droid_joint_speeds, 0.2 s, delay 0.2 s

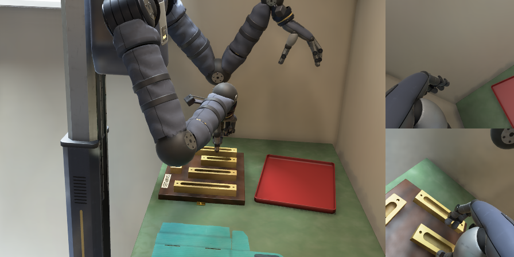R joints 24 24 -67 116 -136 66 161, 292 57 89, 0 2 -100, -1 100 2, 46, tips 15 16 124, 24 77 125, 6 78 125, -10 41 66, -22 40 57. L joints 36 11 -5 117 12 -114 11, 542 222 331, 0 0 -100, -100 0 0, 96, tips 15 12 123, 21 -106 124, 4 -106 125, -13 -107 122, -28 -104 102. Torso joints 816. Camera 317 -1409 683, -7 93 -35, 100 8 4

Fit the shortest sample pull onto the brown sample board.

[-0.31, -0.21, 0.28, 0.37, -0.18, 0.53, -0.01, 0.52, 0.000, 0.000, 0.000, 0.000, 0.000, 0.000, 0.000, 0.000, 0.000, 0.000, 0.000, 0.000, 0.004, -0.005, 0.005, 0.01, 0.00, -0.01, -0.03, -0.01, 0.01, 0.00, 0.00, 0.000, 0.000, 0.000, 0.000, 0.000, 0.000, 0.000, 0.000, 0.000, 0.000, 0.000, 0.000, 0.000, 0.000, 0.000, -0.003]
